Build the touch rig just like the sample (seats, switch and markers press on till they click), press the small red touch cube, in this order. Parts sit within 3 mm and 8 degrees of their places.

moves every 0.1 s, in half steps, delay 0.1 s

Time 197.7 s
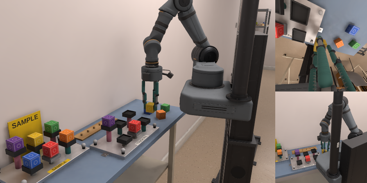C517 R513604540503600501447501585047e547484551

R417476440501504496500
R414482440500504497500
R415490439501504498500
R417496440501504498500e435532464
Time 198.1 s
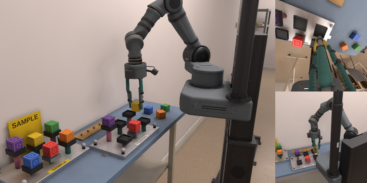C517 R497601528507600501449502586047e533487545

R418506441
R426518448500502500500
R453530466
R481536486
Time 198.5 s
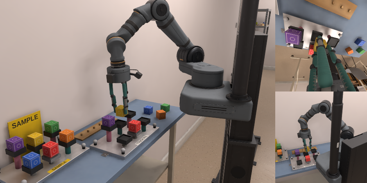C517 R483604517509600502451503587047e519495537

R498524499
R503510503
hold
R500502500
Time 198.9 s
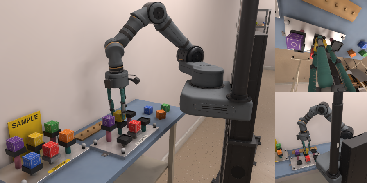C517 R482608517507600501451502587047e518497536

hold
hold
R500506500498500499490
R500512500498502499500
R500510500
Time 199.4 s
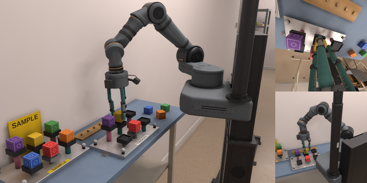C517 R482609517508600501451503587047e517498536

R500506500
R497502497
R494502498499500502500
R496504499499500507500
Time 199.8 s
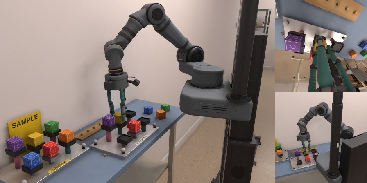C517 R482610517508600501451503587046e517499536

R500506500498500511500
R502506501498500511500
R502508501498500509500
hold
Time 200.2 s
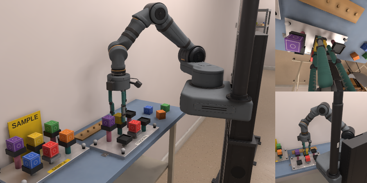C517 R482611517501600499451501587046e521498537

R500502500
hold
hold
R500502500500500500511
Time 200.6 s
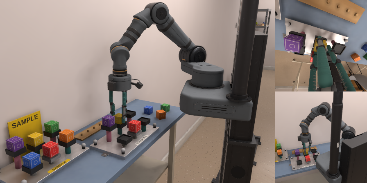C517 R482612517500600499451501587046e521497537

hold
hold
hold
hold
